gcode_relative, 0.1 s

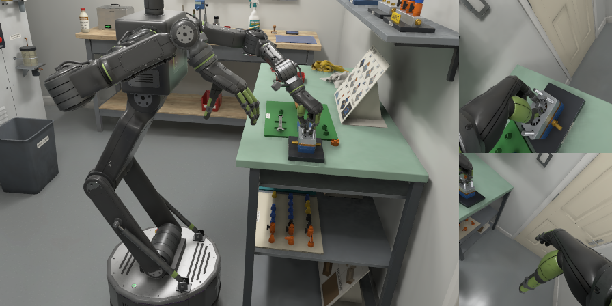R 341 -451 1137, 1 -1 -100, 100 0 1, 96, tips 15 -12 123, 21 106 124, 4 106 125, -13 107 122, -28 104 102. L 573 -51 949, 5 -1 -100, -88 47 -5, 1, tips 15 -35 124, 16 -57 126, 7 -45 62, -10 -43 56, -22 -42 51. Base. Camera 450 -1364 1489, -11 89 -44, 99 13 2

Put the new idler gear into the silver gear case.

T2 G91 G1 X0.0 Y0.0 Z0.0 A0.0 B0.0 C0.0 S2.3
T2 M100 (thumb) -0.1 3.3 0.6
T2 M100 (index) -0.4 -3.1 0.6
